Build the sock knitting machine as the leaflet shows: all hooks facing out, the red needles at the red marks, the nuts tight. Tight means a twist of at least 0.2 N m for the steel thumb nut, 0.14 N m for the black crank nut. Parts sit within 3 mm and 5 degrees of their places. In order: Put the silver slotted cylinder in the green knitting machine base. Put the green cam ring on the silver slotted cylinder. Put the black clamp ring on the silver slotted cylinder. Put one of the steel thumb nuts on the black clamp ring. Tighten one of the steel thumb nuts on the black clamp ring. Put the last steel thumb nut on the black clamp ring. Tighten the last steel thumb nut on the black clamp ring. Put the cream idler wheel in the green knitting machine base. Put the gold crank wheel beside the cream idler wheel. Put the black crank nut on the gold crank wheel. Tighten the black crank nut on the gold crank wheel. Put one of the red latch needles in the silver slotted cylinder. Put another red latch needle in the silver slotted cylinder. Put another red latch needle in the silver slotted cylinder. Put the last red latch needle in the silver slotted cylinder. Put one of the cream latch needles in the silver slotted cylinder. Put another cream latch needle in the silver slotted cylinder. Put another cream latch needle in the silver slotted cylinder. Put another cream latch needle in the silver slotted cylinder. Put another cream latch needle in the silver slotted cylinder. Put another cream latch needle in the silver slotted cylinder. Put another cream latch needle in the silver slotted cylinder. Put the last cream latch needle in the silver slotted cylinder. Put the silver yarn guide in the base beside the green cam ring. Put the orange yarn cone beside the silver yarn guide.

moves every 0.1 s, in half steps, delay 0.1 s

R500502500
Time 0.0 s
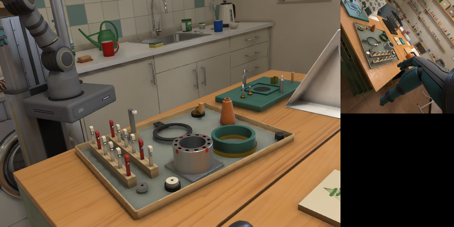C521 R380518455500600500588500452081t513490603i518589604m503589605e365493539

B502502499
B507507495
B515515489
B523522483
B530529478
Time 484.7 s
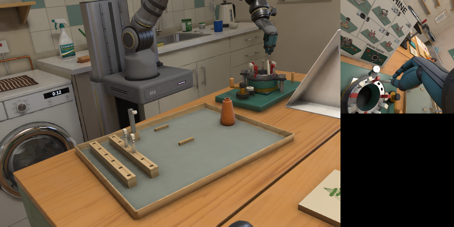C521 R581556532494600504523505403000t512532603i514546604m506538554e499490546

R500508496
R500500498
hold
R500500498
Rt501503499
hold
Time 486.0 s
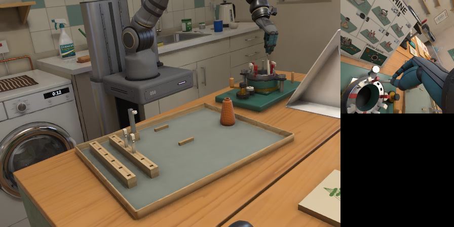C521 R581556531494600504523505403000t513532603i514546604m506538554e499490546

R498492506504502504500
hold
hold
Rt500503499
hold
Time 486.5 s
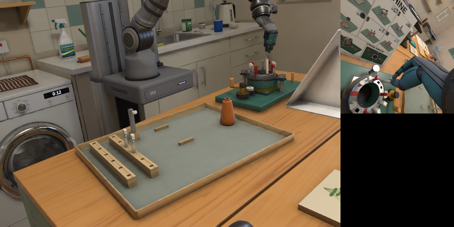C521 R580555532492600506522507403000t513532603i514546604m506538554e499490546

hold
hold
R498506498498502502500
R498510496494502502500
hold
R500508496496500502500
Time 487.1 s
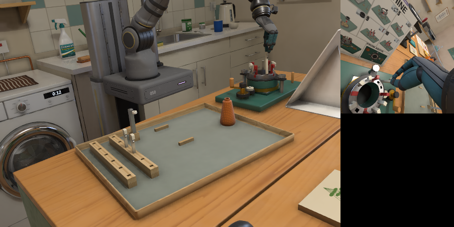C521 R580555532491600505521507403000t513532603i514546604m506538554e500491546

R500512498
R500518498e504508492
hold
R498512498
hold
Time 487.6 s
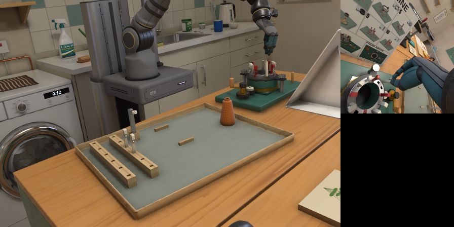C521 R580557532490599503521505402000t513532603i514546604m506538554e501492546

hold
hold
hold
R500492498
R500486498
R500486498
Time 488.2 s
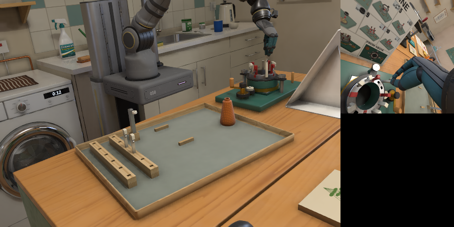C521 R580557532490599503521505402000t513532603i514546604m506538554e501492545

R500492500
hold
hold
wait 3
R500504500492500502500
R500506502486502507500
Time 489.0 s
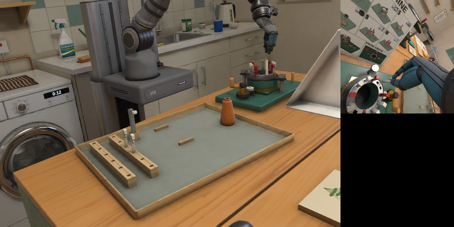C521 R580556532490599503521505402000t513532603i514546604m506538554e500491546

R500506502486502507500
hold
hold
hold
R500502500
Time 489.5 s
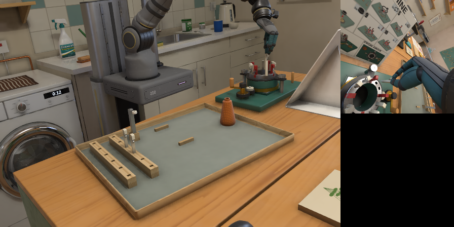C521 R580556532487599497520500402000t513532603i514546604m506538554e502492547

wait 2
R502506500502500506500
R504510500503500514500
R506514500505500520500
R506514500505502520500
R504512500
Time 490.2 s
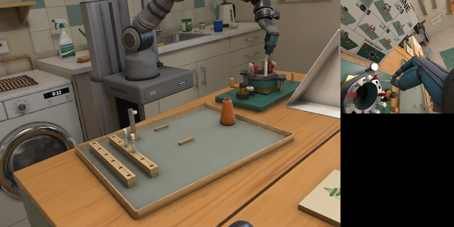C521 R581557532482598498520502402000t513532603i514546604m506538554e505495547

R502508498502502508500
R500504498500500504500
hold
R500502500
hold
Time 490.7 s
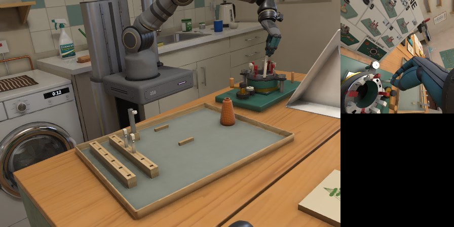C521 R581558532476597500519505402000t513532603i514546604m506538554e508498548

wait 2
R500492498
R500484498
R498478496504504496500
R498480496510506491500
R496486494513510487500
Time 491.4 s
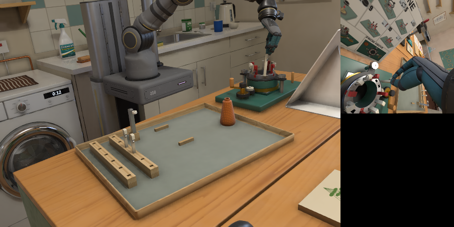C521 R581556532476597500519505402000t513532603i514546604m506538554e508498548

R496490492515512487500
R496494492515512487500
R496498492515512487500
R498498492515512487500
R498498494515512487500
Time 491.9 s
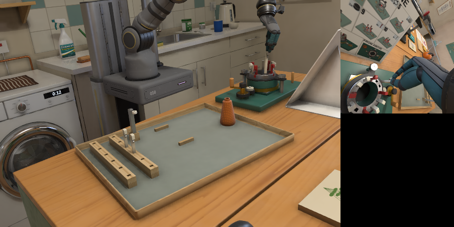C521 R581554531484598511513513402000t513532603i514546604m506538554e504495545

R498500494517512487500
R498500494517512489500
R498502492515512489500
R498502494515512489500t500499502i500500502m500499509
R498502494
